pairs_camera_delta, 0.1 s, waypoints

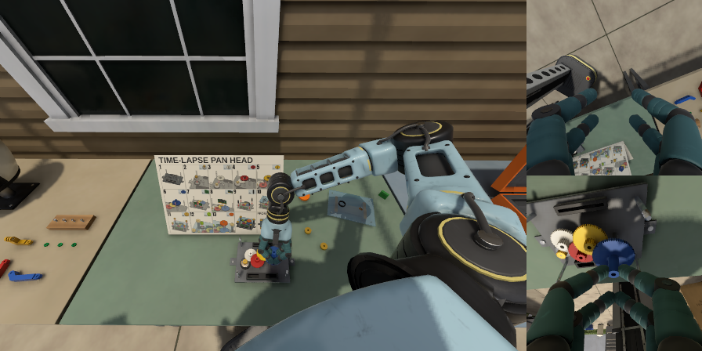R 32 236 556, -5 92 39, 99 9 -9, 8, tips 18 -13 130, 19 11 130, -19 6 128, -19 -6 128. L -500 318 122, 0 67 75, -91 -32 28, 40, tips 19 28 131, 19 -28 131, -19 -28 131, -19 27 131. Base. Head -30 48. Camera 676, 0 -67 -74

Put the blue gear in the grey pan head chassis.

R: position x=+0 y=+4 z=+5 grip=-8 thumb thumb_x=+0 thumb_y=+8 thumb_z=-3 index index_x=+0 index_y=-13 index_z=-5 middle middle_x=+0 middle_y=-5 middle_z=-2 ring ring_x=+0 ring_y=+6 ring_z=-3 | L: position x=+0 y=+0 z=+0 rotation rx=+0.1 ry=+0.3 rz=+0.2 grip=+1 thumb thumb_x=+0 thumb_y=+0 thumb_z=+0 index index_x=+0 index_y=+0 index_z=+0 middle middle_x=+0 middle_y=+0 middle_z=+0 ring ring_x=+0 ring_y=+1 ring_z=+0 | base forward=+0 left=+0 turn_left=+0.0 | head pan=+0.7 tilt=+0.1
